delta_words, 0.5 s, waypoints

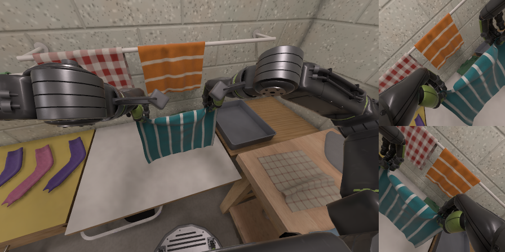R 67 258 341, -11 97 20, -46 -22 86, 0, tips 16 43 123, 21 58 125, 4 55 126, -12 55 120, -27 52 109. L -137 256 287, -1 97 23, 4 23 -97, 0, tips 15 -43 122, 22 -56 125, 4 -55 124, -13 -52 121, -28 -54 110. Base. Head -8 45. Camera 588, 0 71 71, 100 0 0

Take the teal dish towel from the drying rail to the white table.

R left 150 down 66 near 115 tipnear 18 cw 6 tipright 8 open 1t501512495i499491497m500494498r500500500l500500500 L left 154 down 66 near 97 tipnear 20 cw 5 tipleft 1t501491496i499507497m500502499r500499500l500500500 B500500500 E499500
